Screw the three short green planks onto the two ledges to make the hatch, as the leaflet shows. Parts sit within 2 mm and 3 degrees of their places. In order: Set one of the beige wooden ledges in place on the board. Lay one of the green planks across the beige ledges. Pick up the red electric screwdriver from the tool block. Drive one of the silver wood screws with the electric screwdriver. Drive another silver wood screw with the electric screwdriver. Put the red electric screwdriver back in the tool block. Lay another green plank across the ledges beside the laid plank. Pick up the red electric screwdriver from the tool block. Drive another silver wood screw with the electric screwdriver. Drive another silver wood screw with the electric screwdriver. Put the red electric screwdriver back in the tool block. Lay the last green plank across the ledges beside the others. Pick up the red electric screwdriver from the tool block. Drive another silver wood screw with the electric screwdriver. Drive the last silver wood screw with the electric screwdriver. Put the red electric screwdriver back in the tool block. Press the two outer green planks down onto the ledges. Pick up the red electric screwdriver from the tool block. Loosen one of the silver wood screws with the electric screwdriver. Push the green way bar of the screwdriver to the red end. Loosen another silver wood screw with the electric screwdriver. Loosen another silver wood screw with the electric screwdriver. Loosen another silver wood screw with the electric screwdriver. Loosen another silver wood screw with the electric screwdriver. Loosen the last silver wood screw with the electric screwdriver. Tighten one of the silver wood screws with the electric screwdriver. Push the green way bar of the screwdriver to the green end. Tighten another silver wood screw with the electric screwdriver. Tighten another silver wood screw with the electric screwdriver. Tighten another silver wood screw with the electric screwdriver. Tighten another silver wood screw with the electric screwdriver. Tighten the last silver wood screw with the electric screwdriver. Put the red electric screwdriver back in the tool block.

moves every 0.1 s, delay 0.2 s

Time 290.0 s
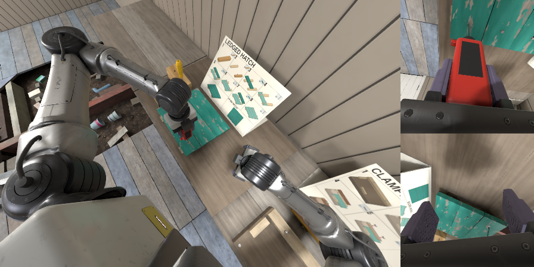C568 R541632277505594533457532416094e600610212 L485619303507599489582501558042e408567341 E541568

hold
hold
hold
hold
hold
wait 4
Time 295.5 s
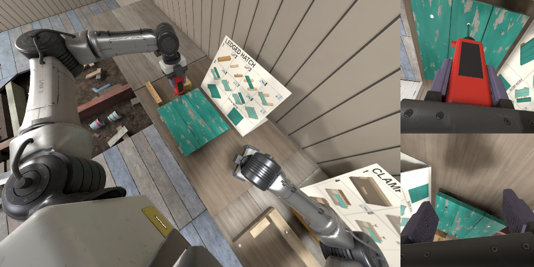C568 R541631277505594533457532416094e600610212 L474619362506599489582501557042e395566336 E541568

hold
hold
L499515498
hold
hold
hold
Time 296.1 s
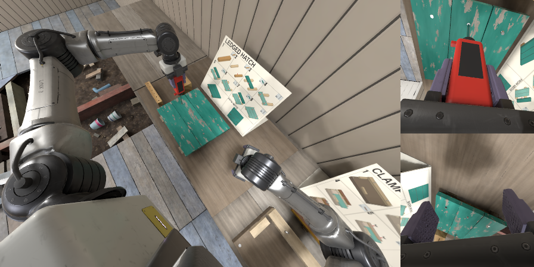C568 R541631277505594533457532416094e600610212 L474619362506599489582501557042e395566336 E541568

hold
L499502497
L501489495
R500500499 L508480486
L517478476500500500500
L523487467
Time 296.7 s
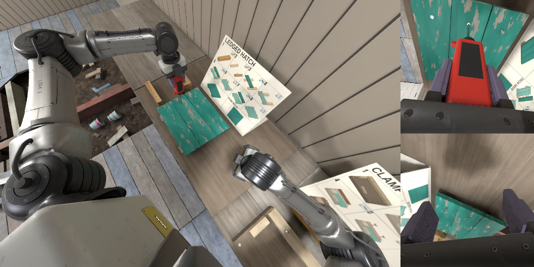C568 R541631277505594532457531416094e600610213 L474616361506599491583500555042e395565337 E541568

L526496460
L527500458e521497508
L527499459e524496509
Re500499499 L527499460e526496509
L528500460e530497509
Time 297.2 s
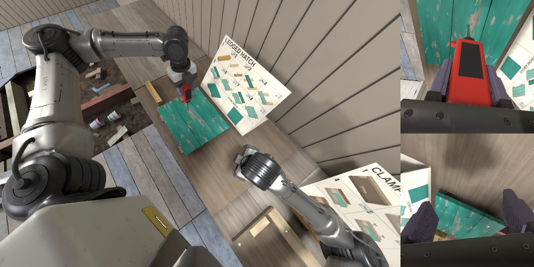C568 R541631277505594532457531416094e600610212 L486612343506599491583500556042e402564340 E541568

L526499461
L524499463
L519499472
L513499481
L506499490
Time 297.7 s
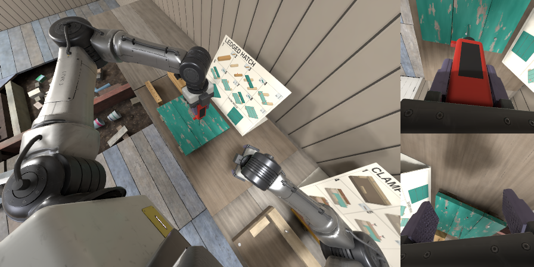C568 R541631277505594533457532416094e600610212 L502612320506599491583500556042e421563345 E541568

hold
hold
hold
hold
hold
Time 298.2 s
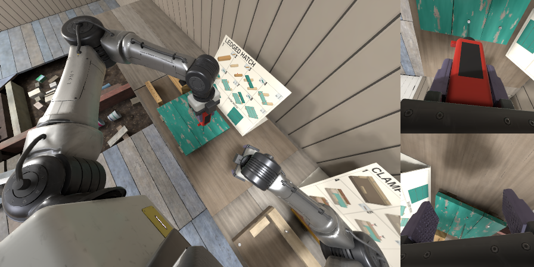C568 R541631277505594533457532416094e600610212 L504612316506599491583500556042e423563345 E541568

L500500501
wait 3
L500509500
L500517500
L500516500
L500509500
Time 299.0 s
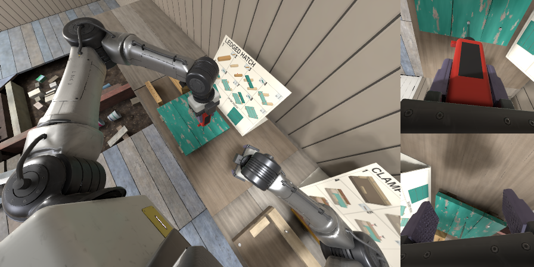C568 R541631277505594533457532416094e600610212 L504616316506599491583500556042e423565345 E541568

L500506500500500499500
L500508500
L500510499
L500512499
L500513499
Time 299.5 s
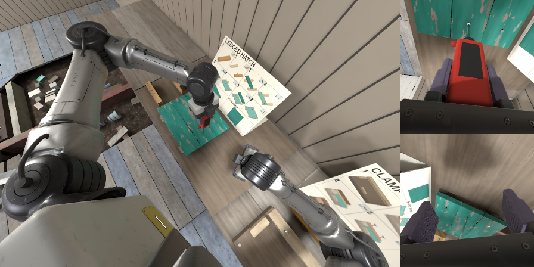C568 R541632277505594533457532416094e600610212 L504618316507599490583500556042e423567345 E541568

L500514499
L500513499
L499514499
L499515499
hold
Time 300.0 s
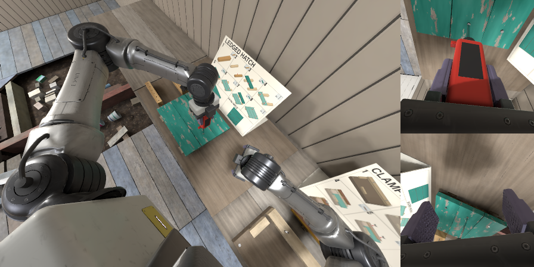C568 R541632277505594533457532416094e600610212 L504619316506599490583501556042e424567345 E541568

L499516498
hold
L500516498
L500516499
L499516499
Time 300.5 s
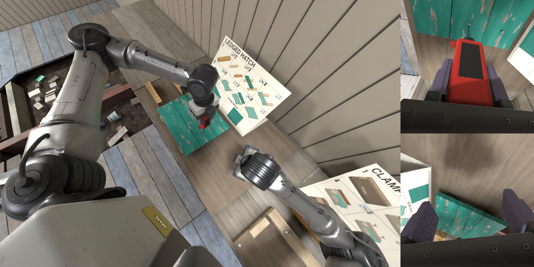C568 R541632277505594533457532416094e600610212 L504619316506599490583501556042e423567345 E541568

L499517498
hold
hold
hold
hold
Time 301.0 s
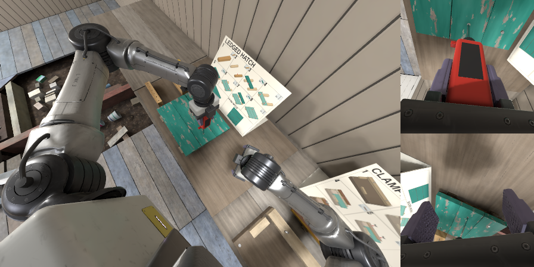C568 R541631277505594533457532416094e600610212 L504620316506599490582501557042e424567345 E541568

hold
hold
hold
hold
hold
hold
